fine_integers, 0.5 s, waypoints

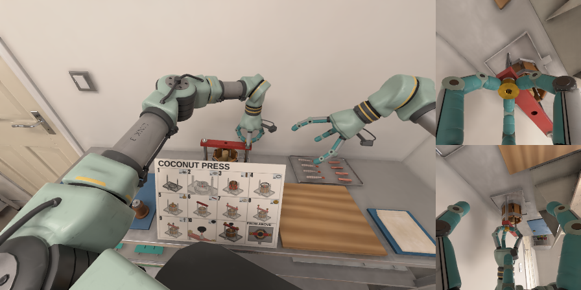R 630 -65 284, 0 56 -83, -86 42 28, 130, tips 0 -73 147, 63 36 147, -63 36 147. L 638 152 195, 0 0 -100, -97 -23 0, 26, tips 0 22 132, 17 -11 132, -18 -9 132. Base. Head 26 40. Camera 105 36 636, 68 33 -65, 44 -90 0
62950,-6483,28414,-13741,23872,7322,12960,0,-7298,14672,6275,3629,14705,-6327,3629,14689,63811,15172,19472,24621,-19468,21,2560,0,2151,13157,1734,-1116,13191,-1805,-922,13168,0,0,0,4511,6997

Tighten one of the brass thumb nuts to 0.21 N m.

62958,-6489,28413,-13827,23773,7327,12934,0,-7329,14604,6252,3647,14668,-6270,3656,14681,63812,15347,19548,29328,-11370,-40,3454,0,2599,13197,2098,-1354,13232,-2091,-1086,13198,-14,25,0,4397,6996
